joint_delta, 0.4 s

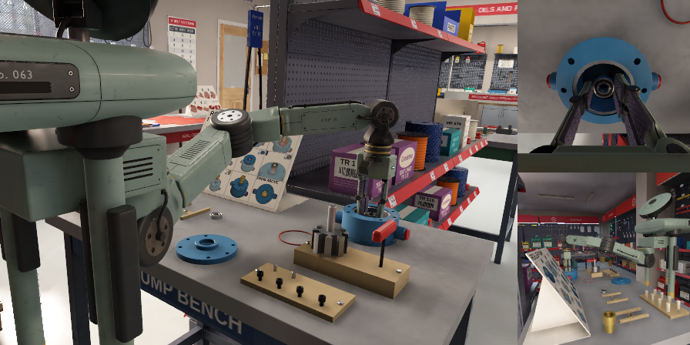R joints -17 111 91 69 -110 -97 -53, 798 -204 69, 0 0 -100, 0 100 0, 33. Torso joints 592. Base. Camera -161 -561 399, 78 58 -24, 61 -79 3

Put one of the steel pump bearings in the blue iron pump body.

R497487503512510511494491
